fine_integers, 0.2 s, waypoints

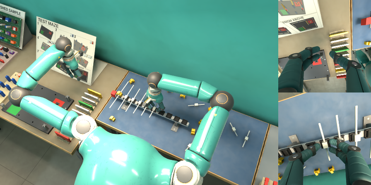R 409 50 85, 0 1 -100, 21 98 1, 22, tips 0 -20 146, 12 20 147, -12 18 146. L 362 486 169, 0 1 -100, -28 -96 -1, 24, tips 0 21 145, 12 -20 146, -12 -20 147. Base. Camera -244 -263 1262, 49 30 -82, 45 -89 -5
40880,4962,8549,-3293,-31196,-144,2229,0,-2011,14559,1151,2037,14674,-1152,1818,14559,36194,48640,16937,-31033,4399,69,2446,0,2126,14548,1152,-2025,14626,-1151,-2035,14658,0,0,0

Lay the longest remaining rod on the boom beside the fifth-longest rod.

40883,5035,8482,-3170,-31198,-151,2362,0,-2042,14595,1152,1967,14673,-1151,2016,14640,36164,48636,16885,-31033,4400,67,2377,0,2064,14538,1152,-2035,14621,-1152,-2043,14653,31,69,-4
